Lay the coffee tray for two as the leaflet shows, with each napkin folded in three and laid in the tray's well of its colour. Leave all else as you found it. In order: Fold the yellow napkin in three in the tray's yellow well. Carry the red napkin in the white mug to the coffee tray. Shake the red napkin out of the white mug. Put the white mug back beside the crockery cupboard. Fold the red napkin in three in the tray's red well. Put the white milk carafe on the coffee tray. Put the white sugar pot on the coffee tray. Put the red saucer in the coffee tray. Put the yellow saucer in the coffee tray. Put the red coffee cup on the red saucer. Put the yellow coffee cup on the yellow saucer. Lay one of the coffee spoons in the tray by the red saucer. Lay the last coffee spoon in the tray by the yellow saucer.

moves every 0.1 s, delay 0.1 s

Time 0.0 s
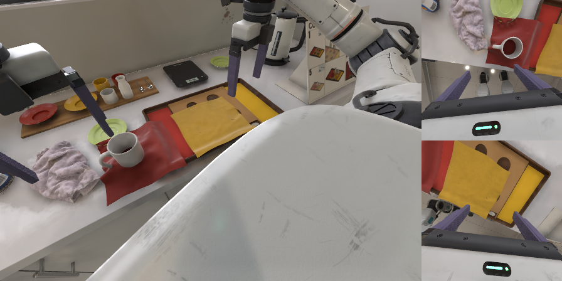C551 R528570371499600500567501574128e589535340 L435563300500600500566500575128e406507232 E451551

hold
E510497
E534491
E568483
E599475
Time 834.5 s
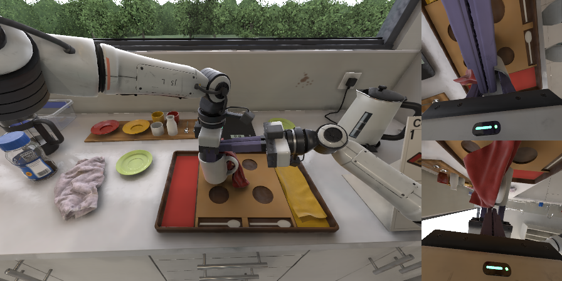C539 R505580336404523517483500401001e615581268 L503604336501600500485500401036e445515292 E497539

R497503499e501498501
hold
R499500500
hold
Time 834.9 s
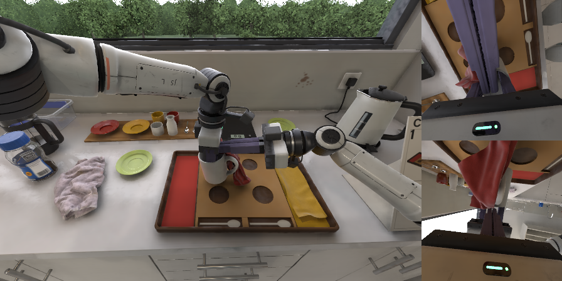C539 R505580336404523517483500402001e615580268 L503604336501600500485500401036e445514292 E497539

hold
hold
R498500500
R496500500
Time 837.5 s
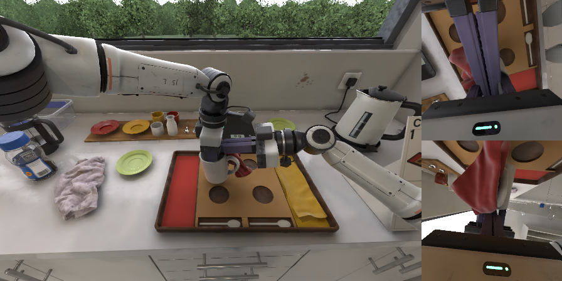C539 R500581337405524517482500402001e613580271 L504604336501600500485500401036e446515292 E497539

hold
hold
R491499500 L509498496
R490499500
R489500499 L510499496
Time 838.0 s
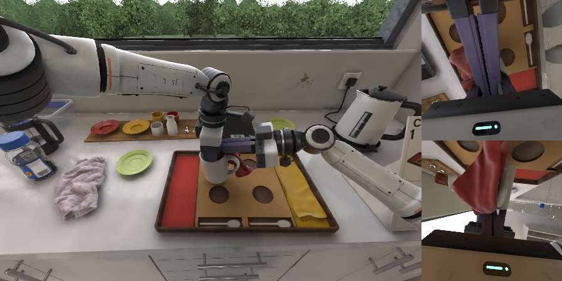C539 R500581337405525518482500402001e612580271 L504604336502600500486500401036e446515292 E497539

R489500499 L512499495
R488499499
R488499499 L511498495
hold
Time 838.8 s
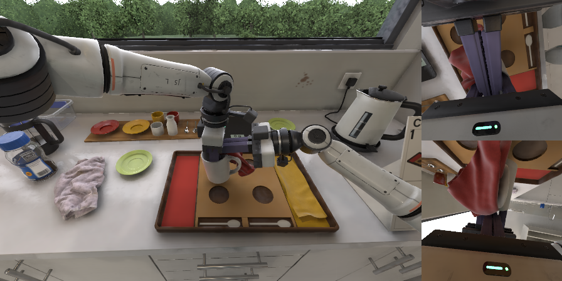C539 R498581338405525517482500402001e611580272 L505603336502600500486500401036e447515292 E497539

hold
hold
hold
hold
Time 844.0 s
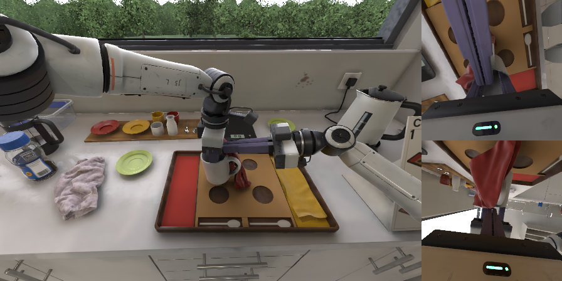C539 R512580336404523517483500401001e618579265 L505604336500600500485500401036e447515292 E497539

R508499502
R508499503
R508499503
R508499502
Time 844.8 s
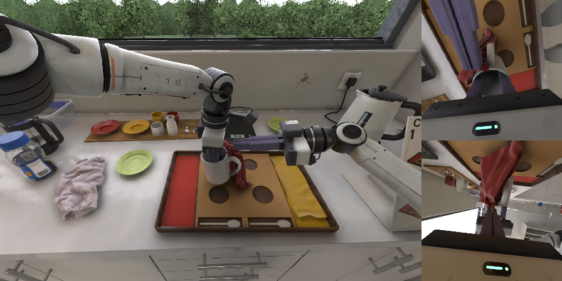C539 R519580338404523517483500401001e619578263 L505604336501600500485500401036e447515292 E497539

R509499502
R507499502
hold
hold
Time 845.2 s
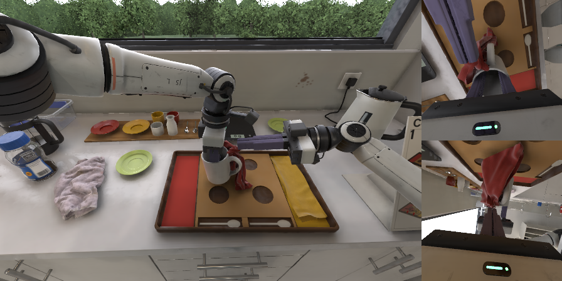C539 R521579339404523517483500401001e620578263 L505603336500600500485500401036e447515292 E497539

hold
R502499501 L498500499
R503499502 L497500499
R503498502 L496500499
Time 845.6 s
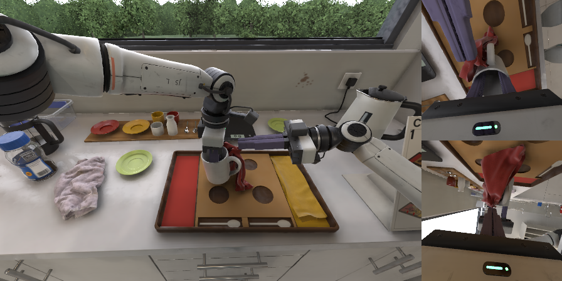C539 R521580339404523516483500401001e620578263 L505603335501600500485500401036e447514292 E497539

R503498502 L496501498
R504498503 L496501498
L496501498
R505497503
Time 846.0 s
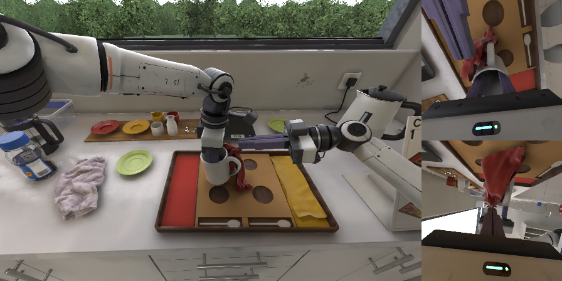C539 R522580339404523516484500401001e620578263 L505603335501600500485500401036e446514292 E497539

L496501499
hold
R504498503
hold
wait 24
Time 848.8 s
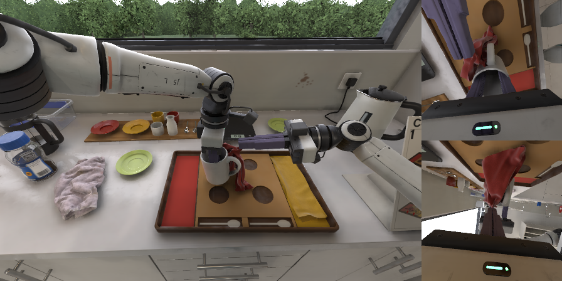C539 R522580339404523516484500401001e620578263 L505603335501600500485500401036e446514292 E497539

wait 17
R503498503
R501499502 L498501499
R500499502
R499500501 L499500500
R498500500
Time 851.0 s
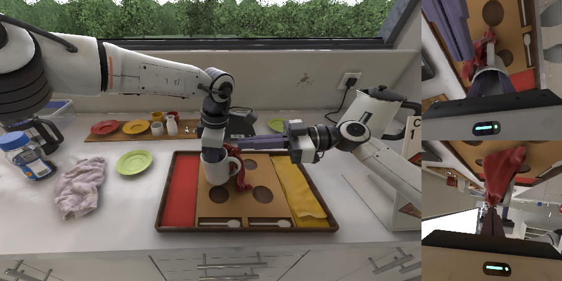C539 R521580339404523516483500401001e619578264 L505603335500600500485500401036e446514292 E497539

R498500500 L500500499
R499500500
L500499500
hold
hold
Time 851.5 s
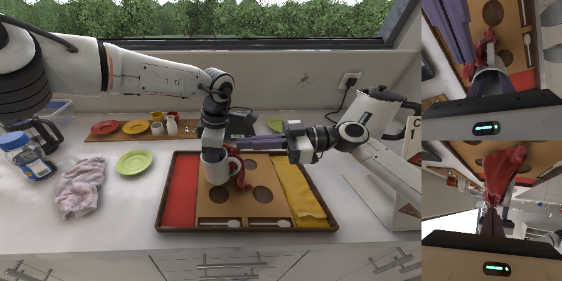C539 R520580339404523517483500401001e619578264 L505603335501600500485500401036e446514292 E497539

hold
R500500501
R500501502 L500500500
R499502504 L499501501
R499503506 L499502501
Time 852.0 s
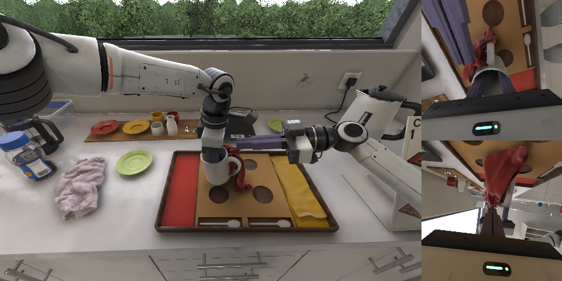C539 R520581340404523517483500401001e619579264 L505604335501600500485500401036e446514292 E497539

R499504507 L499502502
R499505508 L499502502
R499505509 L499503501
R499505509 L499503501
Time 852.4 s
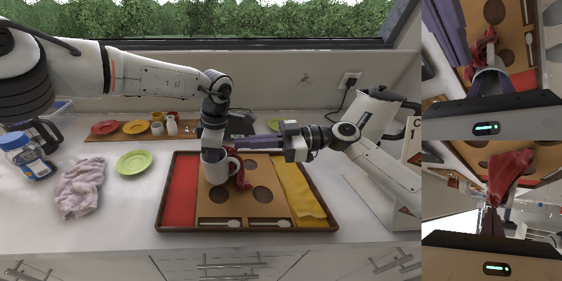C539 R519583344404523516483500401001e616580267 L504605336501600500485500401036e447515292 E497539

R499505508 L499503501
R499505507 L498503500
R499505507 L498502500
R498505507 L498502501
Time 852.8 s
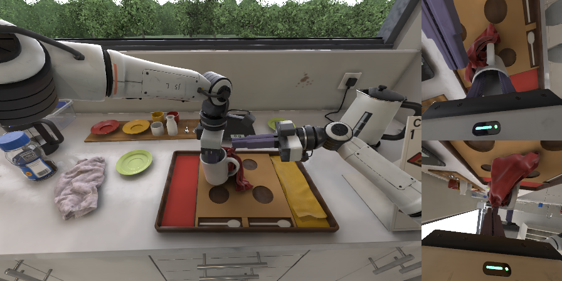C539 R518585346404523516484500401001e614581269 L504606337501600500485500401036e447516292 E497539

R498506507 L499503501
R498507507 L499503500
R498506506 L499502500
R498506506 L499502500
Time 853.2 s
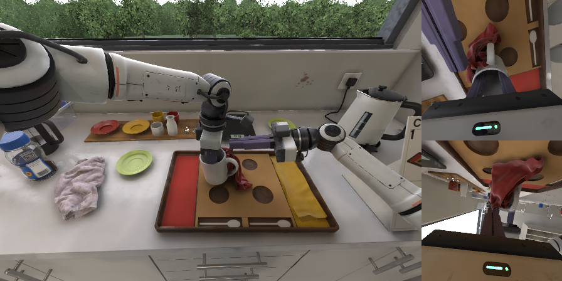C539 R516588348404523516484500401001e611583270 L504607338501600500485500401036e447518293 E497539

R499505505 L499502499
R500503504
hold
L500500498
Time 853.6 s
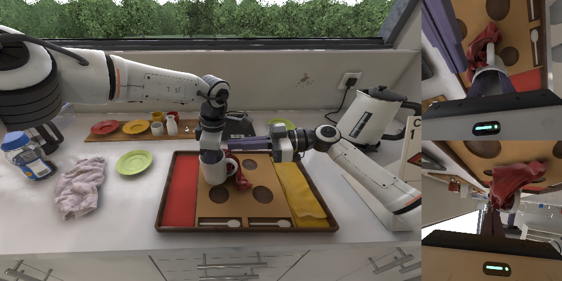C539 R515589349404523516484500401001e610583271 L503608338501600500485500401036e447518293 E497539

hold
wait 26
R500500500500500500500
hold
hold
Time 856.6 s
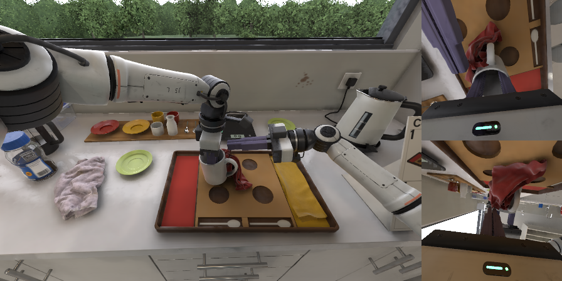C539 R515589349404523515484499401001e610583271 L503608338501600500485500401036e447518293 E497539

hold
R501500501500501500515
hold
hold
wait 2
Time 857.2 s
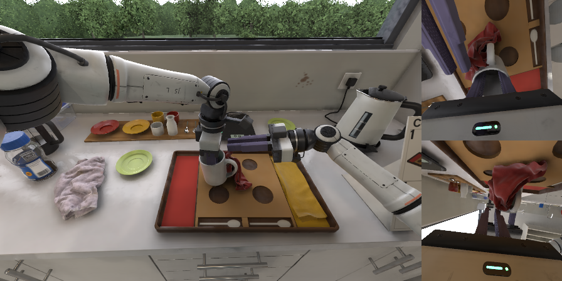C539 R515589349404523516484499401016e610583271 L503608338501600500485500401036e447518293 E497539

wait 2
R502499501501500500500
R505498502501501499500
R509497500
R511495498
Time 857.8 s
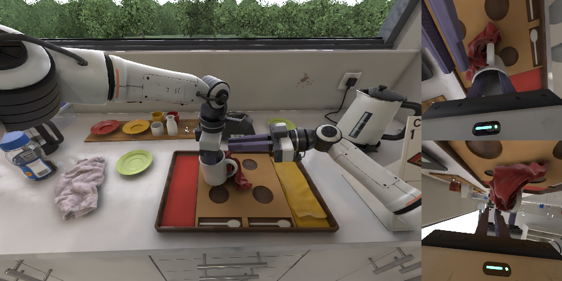C539 R517588349404523517483501402016e611582270 L503608338501600500485500401036e447518293 E497539

R513495497
R514495497
R514495497
R513496496
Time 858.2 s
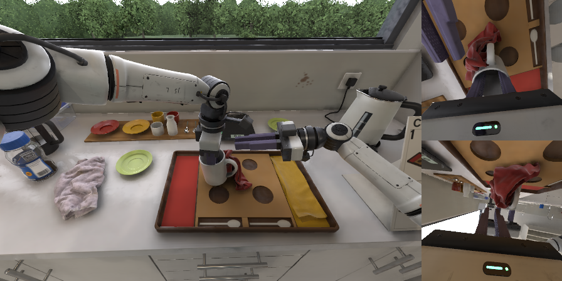C539 R522586348404524517483500402016e614581268 L503608338501600500485500401036e447518293 E497539

R510499492500503500500 L500499500500503500500
R507504488500506499506 L500499501500505500500
R504507484499508498500 L500499501500507500500
R502508482499510497510 L500499501500508500500
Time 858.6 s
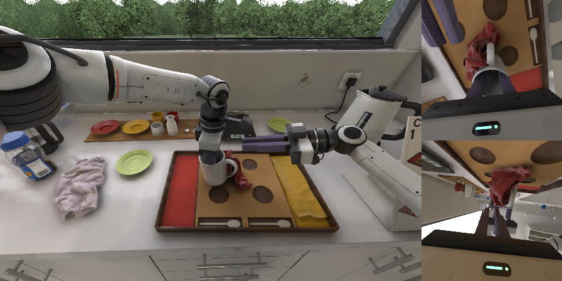C539 R526587344406525523477501403016e621580260 L503608338501600500480500402036e447518293 E497539

R501509481499510497500 L500499501500509500500
R502510480499510498500 L500499501501509500500
R502510480499510498500 L500499501501508500500
R502510480499509497504 L500499501500508500500
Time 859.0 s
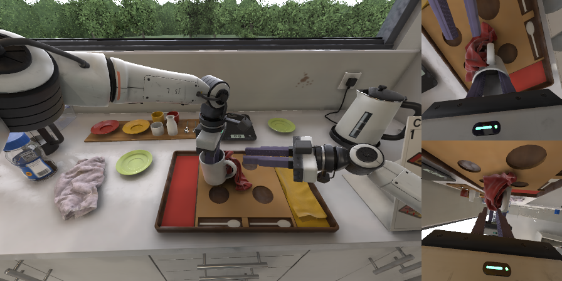C539 R527591336412529537461500408026e630573248 L503609339500600500467501406036e446519293 E497539

R502510480499509497500 L500499501500509500500
R502510481499510498504 L500500501500508500500
R502508484499508498500 L500500501500507500500
R502507487499506498500 L501499501500505500500
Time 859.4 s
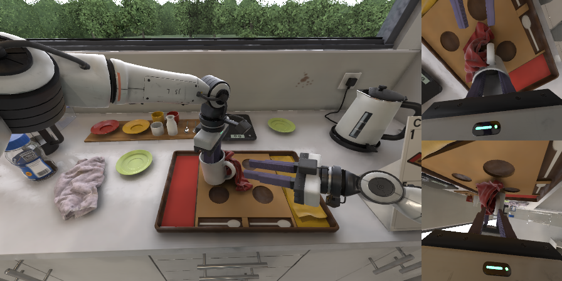C539 R528596327419533549448501415034e635562241 L503609339500600500455500411036e446520294 E497539

R501505489500505499500 L501499501500505500500
R496502489e500505493 L500499501500504500500
R496502491499502500500e496524486 L500499500500503500500
R502503497499503499500e495525483
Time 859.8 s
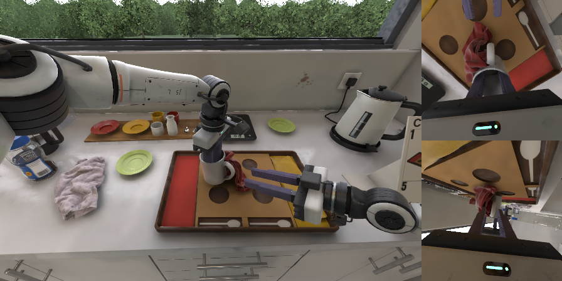C539 R528597322423534554443501418034e636563238 L503609339500600500449500414036e447521294 E497539

R505502500e497513489
Re499504497
hold
hold
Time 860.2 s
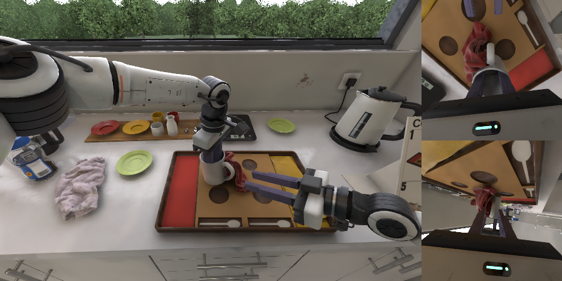C539 R528596322425535556440501420034e633564233 L503607339500600500448500415036e446518294 E497539

L500499500
L500501500
L500502500
L500503500
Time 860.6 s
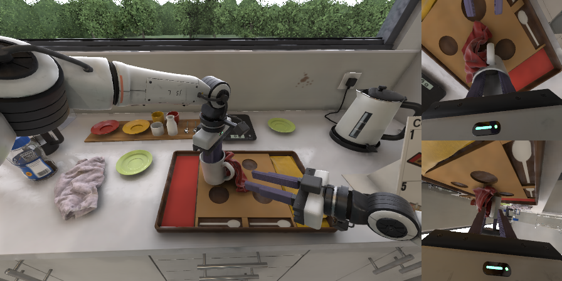C539 R529598322424535555441501419034e635567235 L503609339500600500449500414036e447521294 E497539

L500504500
L500500500
hold
hold
hold
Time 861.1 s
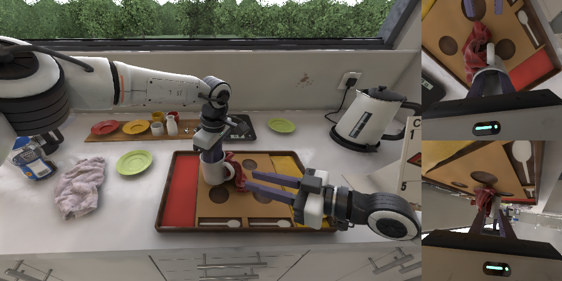C539 R529598322424535555441501419034e635567235 L503609339500600500449500414036e447521294 E497539

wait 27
L500500499500500500493
L501499499500500500490
L502499498500500500490
L502498499500500500484
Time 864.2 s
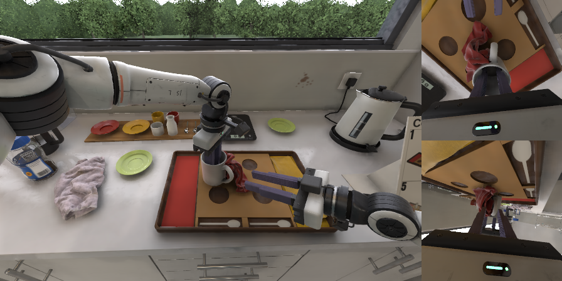C539 R529598322424535555441501419034e635566235 L504609339500600501449501414026e447520294 E497539

L502499499
L502499499500500499474
L502499499
L501498499
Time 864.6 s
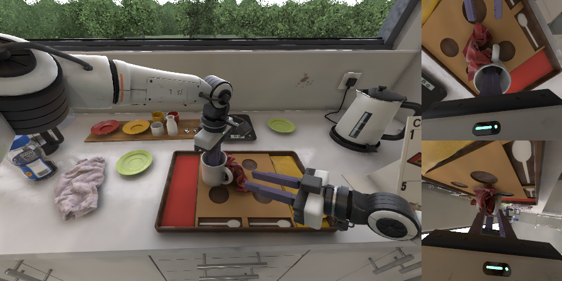C539 R529598322424535555441501419034e635566235 L505608339501600501449501414000e447520294 E497539

hold
hold
hold
R498500500 L500500500499501500500
R496501500500501500500e495516497 L501500500498502499500
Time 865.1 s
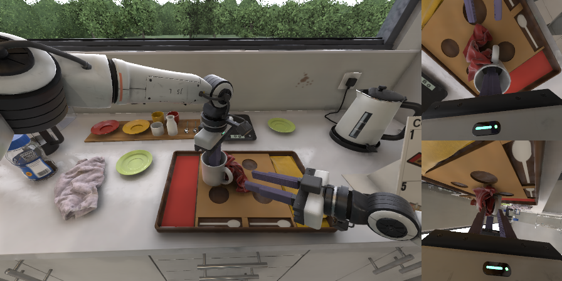C539 R528595322425535556440501420034e633565233 L504605338501600501447501415000e446518294 E497539

R492502500e487533492 L501499499497502497500
R491503500499503499500e479546488 L501498499497503495500
R490503500499504499500e473549488 L501498500496503494500
R490503501498504499493e470546490 L502498499495504494500
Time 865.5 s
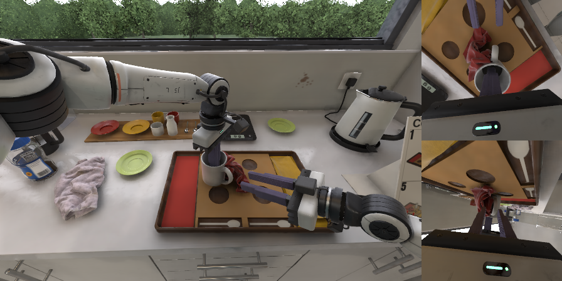C539 R525599322426536557439501421034e627585231 L505607338506600496445500417000e444522294 E497539

R490503502498504499500e468541493 L502498499495504494500
R490504502499504499500e468535495 L502498499496504494500
R490504502499503499500e473527498 L501498498496504495500
R491503503e479519501 L501497499495504495500
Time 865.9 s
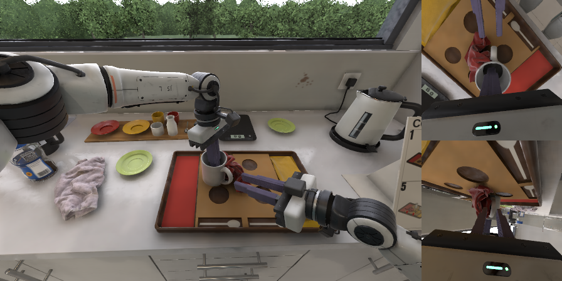C539 R521601323430538561434501424027e613600228 L506607337514598488440499420000e442526295 E497539

R492503504500501500500e483514503 L502498499495504494500
R492504505e485512503 L502499499495504494500
R493503506e485511503 L502497499495504494500
R494503506e485510503 L501497498495504494500
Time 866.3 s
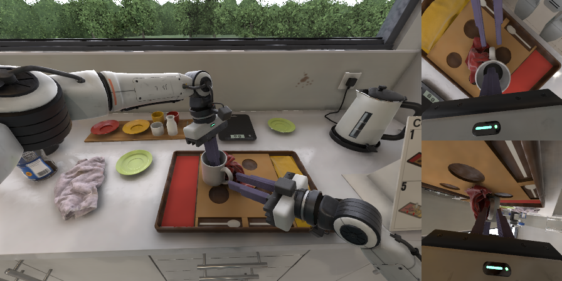C539 R517602325431538562433500425027e606606230 L507605337522596480435499424000e442530296 E497539

R494504505e486509503 L501497498496503495500
R494503505e486508503 L501498499496503495500
R496502504e487507501 L501498499497503496500
R498501503e489506500
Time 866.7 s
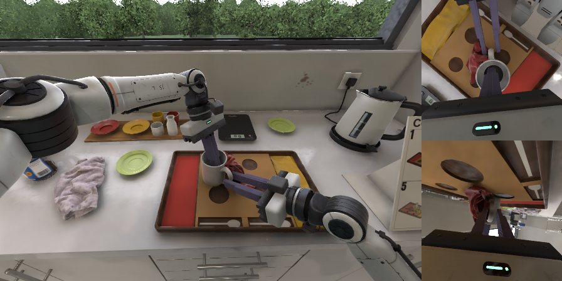C539 R514601327432538562433500426027e599607229 L507601336528592472430499428000e441530297 E497539

R499501501e494504499
L500500500499500500500
hold
hold
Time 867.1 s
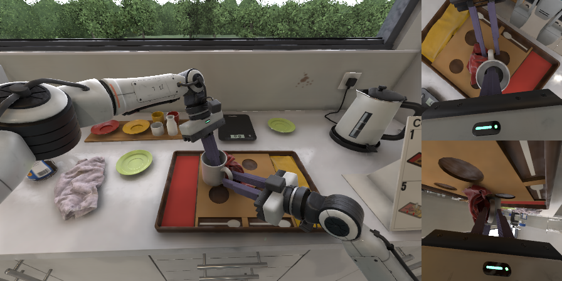C539 R514601327432538562433501426027e597608229 L507601336528591471430499429000e442531297 E497539

R500500500500500500473
hold
R500500500
hold
L500500500
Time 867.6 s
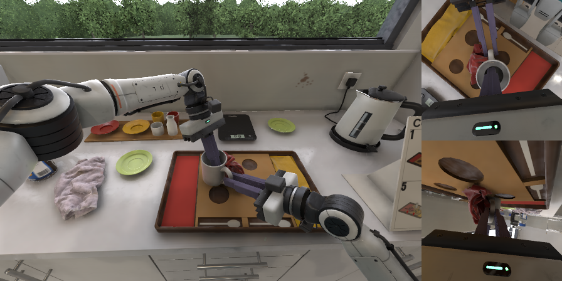C539 R514604327431538562433501425014e599610230 L507604336529591471430499428000e443533296 E497539

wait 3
L501500499
L502500498
L503500498
L502500498
